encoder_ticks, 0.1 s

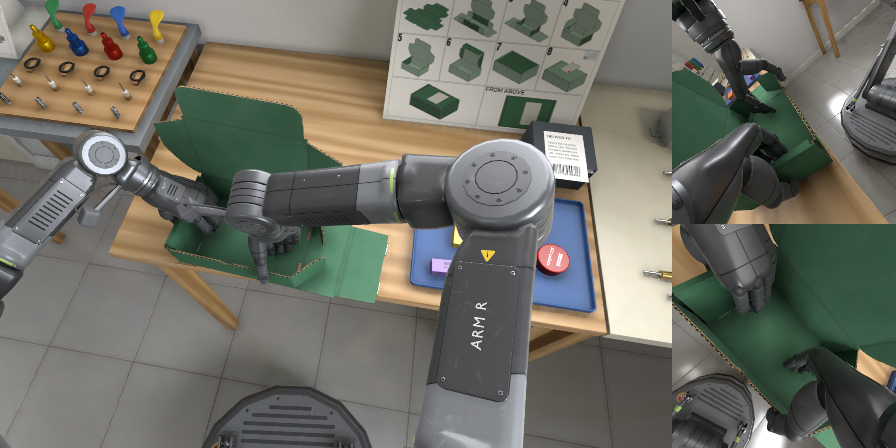R joints 100 17 -114 101 85 -66 86, 398 -11 843, -49 1 -87, 87 0 -49, 71, tips 18 15 121, 20 100 126, 4 102 124, -12 107 121, -28 104 102. L joints 54 34 -50 82 90 -84 -67, 479 143 822, 0 -1 -100, 19 98 -1, 25, tips 15 -21 125, 21 -61 124, 4 -62 124, -12 -59 121, -26 -60 109. Torso joints 270. Base. Camera 134 -151 1528, 46 3 -89, 4 -100 -1
3190,2242,753,3199,3011,1292,3023,71,18,15,121,20,100,126,4,102,124,-12,107,121,-28,104,102,2666,2436,1481,2975,3077,1094,1289,25,15,-21,125,21,-61,124,4,-62,124,-12,-59,121,-26,-60,109,270,0,0,2048

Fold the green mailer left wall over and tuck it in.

3186,2243,752,3196,3017,1290,3018,72,18,16,121,20,100,126,3,106,124,-13,108,122,-29,105,101,2657,2439,1494,2970,3097,1097,1274,0,19,-60,110,21,-48,120,4,-57,122,-12,-57,121,-27,-63,110,270,0,0,2048
